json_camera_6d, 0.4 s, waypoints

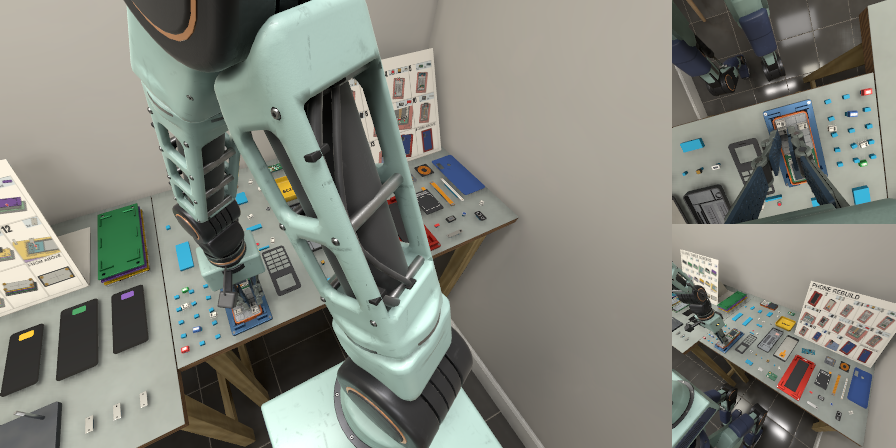R -179 157 658, 0 62 79, -90 34 -27, 13. Base. Camera 660, 0 -62 -78
{"arm": {"position": [-0.179, 0.157, 0.658], "rotation": [0.430, 0.709, -0.559, -0.903, 0.338, -0.266], "gripper": 0.013}, "base": [0.000, 0.000, 0.000]}

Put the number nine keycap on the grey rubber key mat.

{"arm": {"position": [-0.179, 0.157, 0.658], "rotation": [0.430, 0.709, -0.559, -0.903, 0.338, -0.266], "gripper": 0.028}, "base": [0.000, 0.000, 0.000]}
